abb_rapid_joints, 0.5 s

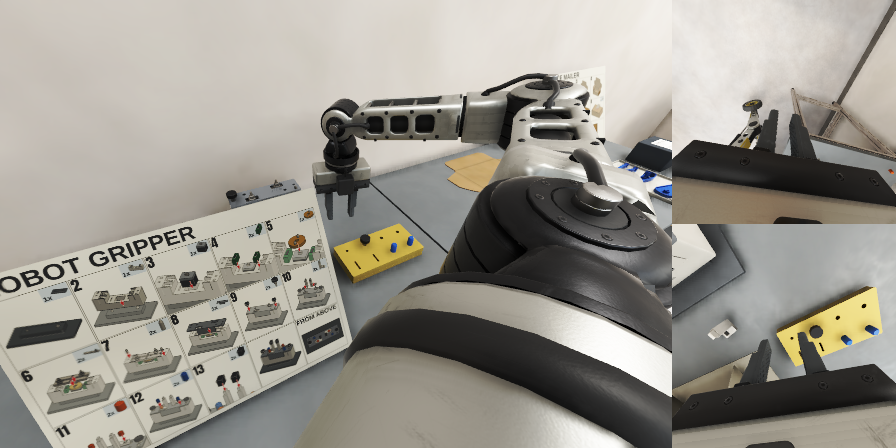R joints 93 89 -102 104 -92 81 -123, 355 -467 119, 0 0 -100, -67 -74 0, 38. L joints 106 84 -95 92 -88 101 -106, 379 500 233, -1 0 -100, 92 -40 -1, 18. Torso joints 472. Base. Head -55 41. Camera 88 -69 503, 43 -61 -66, -82 -57 0
T_ROB_R: MoveAbsJ [93.1,89.1,-102.2,103.8,-92.3,81.1,-123.1], vmax, fine, tool0;
T_ROB_R: g_MoveTo 38.3;
T_ROB_L: MoveAbsJ [106.3,84.4,-95.4,91.6,-88.0,101.0,-106.1], vmax, fine, tool0;
T_ROB_L: g_MoveTo 17.6;
Set_torso [471.7];
Set_base [0.0,0.0,0.0];
Set_head [-54.9,41.3];

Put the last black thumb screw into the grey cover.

T_ROB_R: MoveAbsJ [87.3,98.5,-105.7,107.8,-95.4,72.6,-127.0], vmax, fine, tool0;
Set_base [-0.1,0.0,0.0];
